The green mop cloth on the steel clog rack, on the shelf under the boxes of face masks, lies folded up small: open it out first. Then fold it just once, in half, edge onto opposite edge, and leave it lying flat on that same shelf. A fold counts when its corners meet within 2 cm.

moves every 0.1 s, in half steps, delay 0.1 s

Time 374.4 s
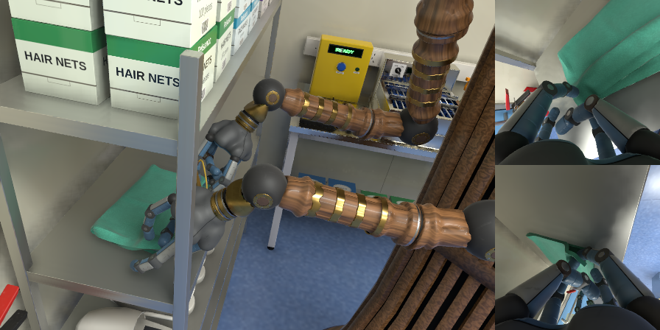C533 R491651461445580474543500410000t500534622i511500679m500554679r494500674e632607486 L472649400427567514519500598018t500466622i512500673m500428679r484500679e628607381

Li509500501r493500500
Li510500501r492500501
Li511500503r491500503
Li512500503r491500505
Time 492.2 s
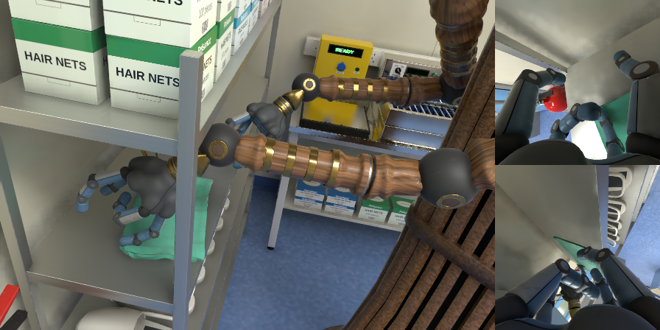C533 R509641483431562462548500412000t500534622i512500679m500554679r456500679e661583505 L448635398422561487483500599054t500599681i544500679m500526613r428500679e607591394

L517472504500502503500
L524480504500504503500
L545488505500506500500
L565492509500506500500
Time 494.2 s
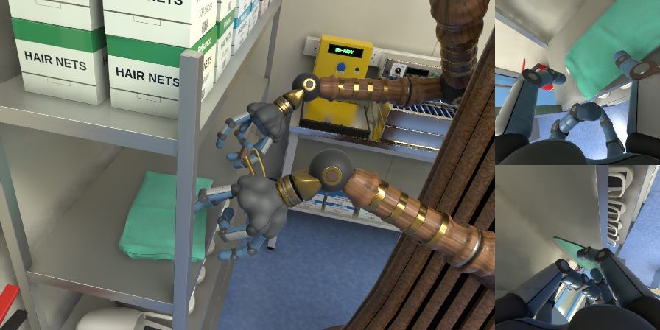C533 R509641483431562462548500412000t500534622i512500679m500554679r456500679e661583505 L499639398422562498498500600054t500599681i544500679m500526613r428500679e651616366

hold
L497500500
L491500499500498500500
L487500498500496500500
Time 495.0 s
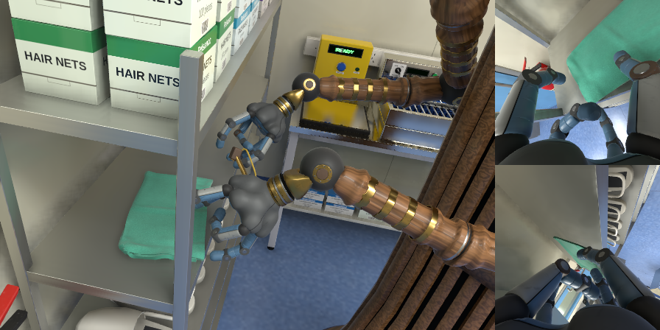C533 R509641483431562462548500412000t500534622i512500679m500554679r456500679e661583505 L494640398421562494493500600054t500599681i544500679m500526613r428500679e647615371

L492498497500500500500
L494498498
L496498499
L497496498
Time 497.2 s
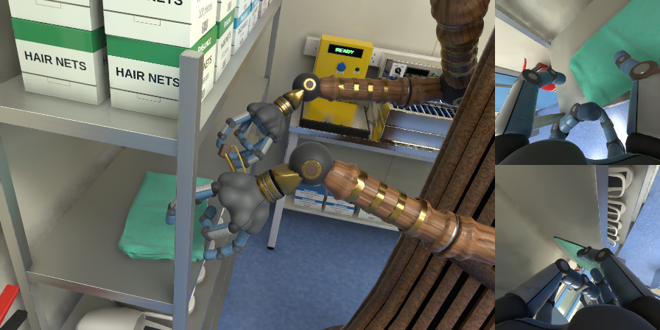C533 R509641483431562462548500412001t500534622i512500679m500554679r456500679e661583505 L491639397423563495493500600054t500599681i544500679m500526613r427499679e644614374

L519498501r517501499
L524500500r496501501
L526498501r488500501
L526498501r487500501
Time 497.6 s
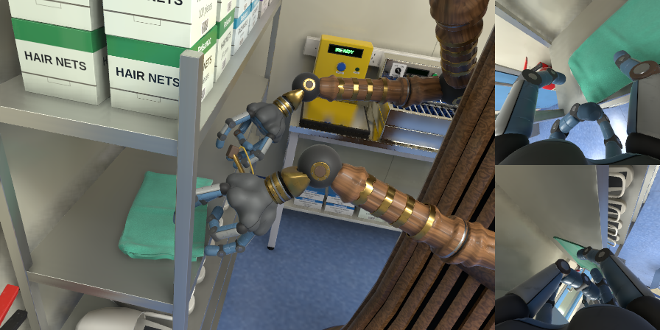C533 R509641483431562462548500412000t500534622i512500679m500554679r456500679e661583505 L495639398422562494493500600054t500599681i544500679m500526613r437500679e648615370

L521498498r491500500
L516498499
L510498500
L508498499
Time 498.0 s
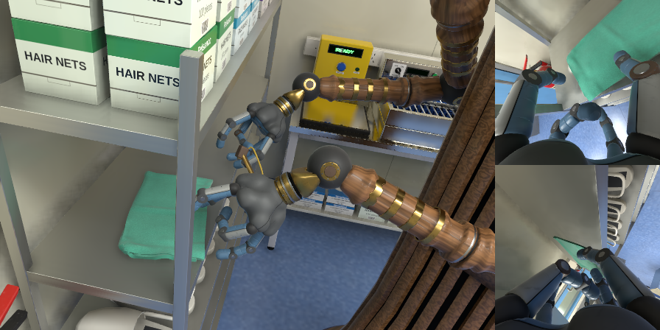C533 R509641483431562462548500412001t500534622i512500679m500554679r456500679e661583505 L499639398421562494493500600054t500599681i544500679m500526613r428500679e650616368

hold
hold
hold
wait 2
Re497488518
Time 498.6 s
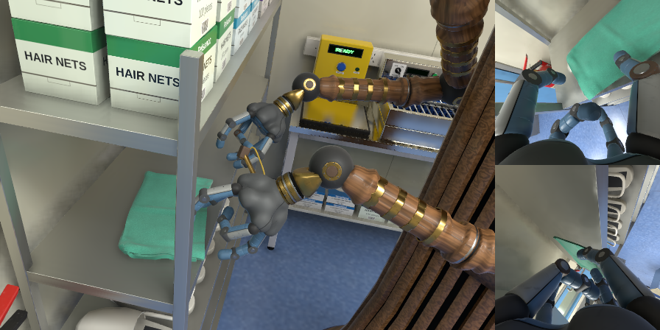C533 R509641483431562462548500412000t500534622i512500679m500554679r456500679e661583505 L499639398421562494493500600054t500599681i544500679m500526613r428500679e651616367

Re495478535
Re494474540
Re494474537
R508494496 L506496499
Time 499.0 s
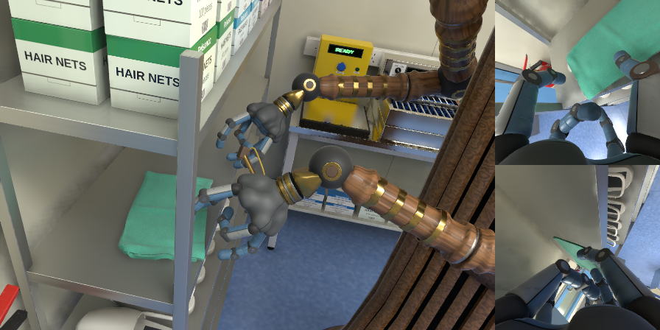C533 R509641483431562462548500412000t500534622i512500679m500554679r456500679e660577513 L499639398421562494493500600054t500599681i544500679m500526613r428500679e651616367

R516490491500502500500e515498489 L516494499
R530482482500504500500e533500467 L528486498
R546474473500506500500 L543480498
R554472465500510500500 L549478500
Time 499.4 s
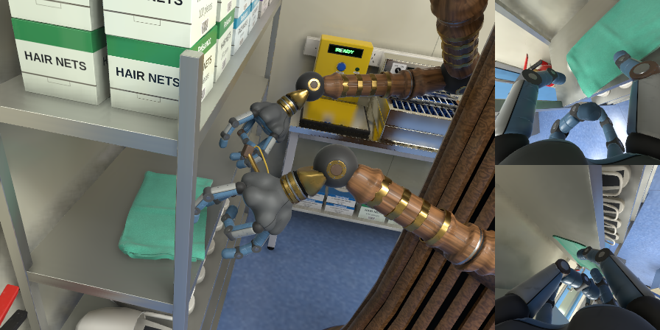C533 R513639480430562464546500411001t500534622i512500679m500554679r456500679e667576507 L503636398421562494493500600054t500599681i544500679m500526613r428500679e654617363

R556474458500512500500 L549476500
R547478457500510500500 L543478501
R536482459499508502500 L533484501
R525488468500506500500e528486471 L520488502
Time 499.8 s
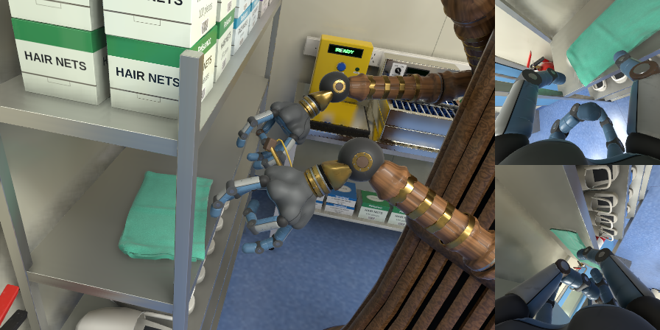C533 R524633472427562470538500408000t500534622i512500679m500554679r456500679e679572493 L513632398421561495493500600054t500599681i544500679m500526613r428500679e659618358

R515494479498504499500e513486495 L513492502
R508498489e507490505 L507496500
Re502496504
R501498498500500500500
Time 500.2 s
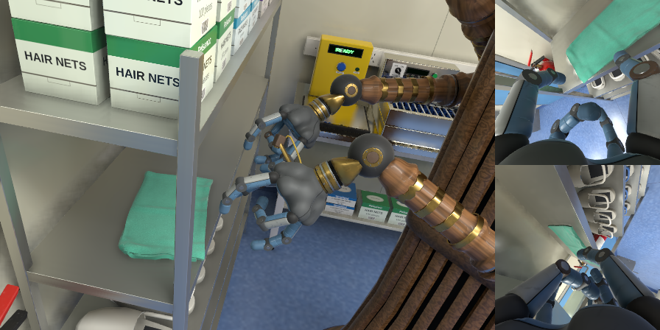C533 R527632468426562472535500406001t500534622i512500679m500554679r456500679e681571492 L516630399421562495493500600054t500599681i544500679m500526613r428500679e659618357

hold
hold
hold
R503498500
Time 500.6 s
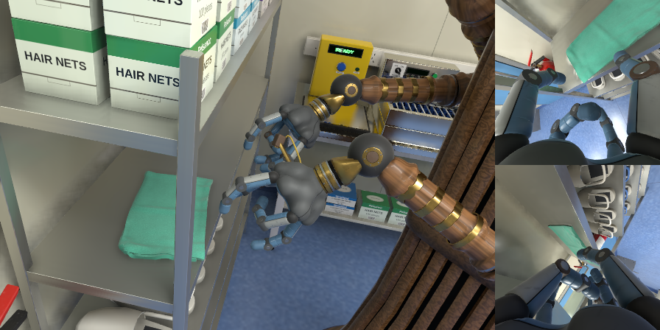C533 R527632468426562472535500406000t500534622i512500679m500554679r456500679e681571492 L516630399421562494493500600054t500599681i544500679m500526613r428500679e659618357

L501500498
hold
hold
R504496505500502500500t500484526i516500500m500477500r516500500 L505496496t500482500i528500500m500484528r499500500
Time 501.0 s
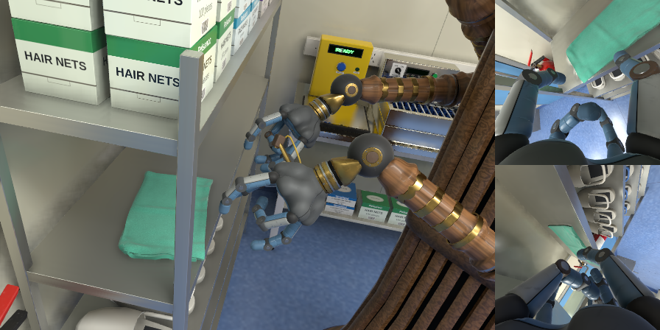C533 R527632468426562472535500406000t500534622i512500679m500554679r456500679e681571492 L516630399421562494493500600054t500599681i544500679m500526613r428500679e659618357

R505492513500504500500t500445553i521500500m500479500r511500500e505490506 L509494497t500481498i534500500m500435561r494500500
R509484526500506500500t500432552i525500500m500487499r503500500e510476517 L515490496t500488498i536500500m500392561r488500500
R512478538502510501500t500438531i523500500m500504499r491500499e515470513 L521488495t500500498i522500499m500403539r488500500
R515474545500512500500t500460510i521500501m500514500r484500500e519472501 L525486496t500503499
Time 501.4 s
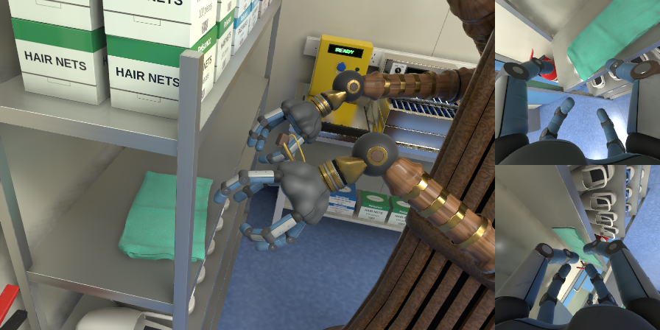C533 R529629474425562476531500405048t500470677i535500678m500538679r463500679e684566494 L519629398421562494493500600124t500583679i581500679m500439680r419500679e661618355

R514474546500512500500t500474502i520500500m500518500r482500500e517470507 L526486494
R512478538502510501500t500479501i520500500m500519500r481500500 L523486494
R508482530502508501500t500481500i519500500m500519500r481500500 L518490495
R506488519t500482500i519500500m500519500r481500500 L512494496
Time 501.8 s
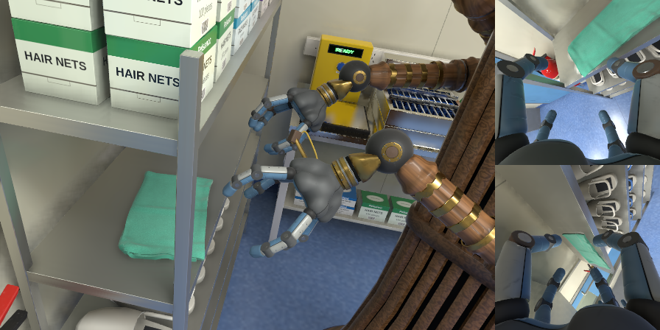C533 R531624483423562482523500403100t500440679i559500679m500559679r441500679e687561495 L524626397421562494493500600149t500584679i585500679m500416679r415500679e663618351

R505492511500502500500t500482500i519500500m500519500r481500500 L507496497
R502496504t500482500i519500500m500519500r480500500
Rt500486500i515500500m500515500r485500500
hold
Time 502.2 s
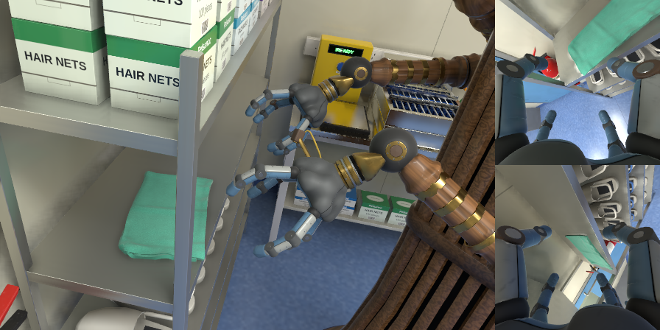C533 R531623485423562482522500403143t500418679i581500679m500581679r419500679e687559495 L524626397421562494493500600149t500584679i585500679m500416679r415500679e664618351

Rt500497500
hold
hold
hold
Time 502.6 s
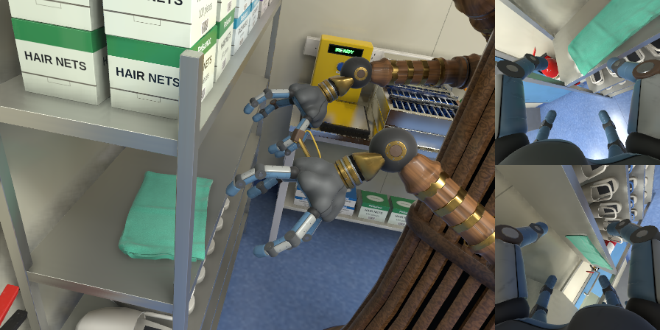C533 R531623485423562482522500403150t500415679i584500679m500585679r416500679e687559495 L524626397421562494493500600149t500584679i585500679m500416679r415500679e664618351

hold
hold
hold
hold
